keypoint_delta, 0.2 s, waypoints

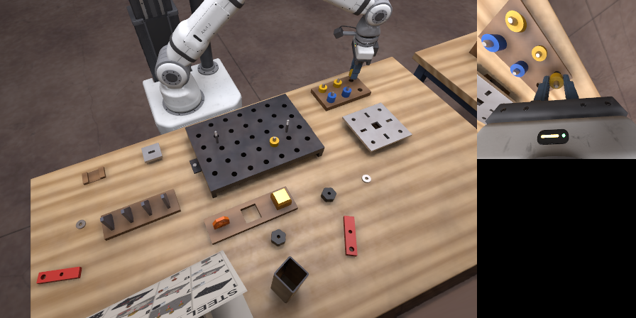R 373 687 810, 0 100 0, 12 0 99, 27. Base. Camera 1522, -4 83 55, 100 5 0

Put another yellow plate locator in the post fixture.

R482466490502501526497501473 B500500500
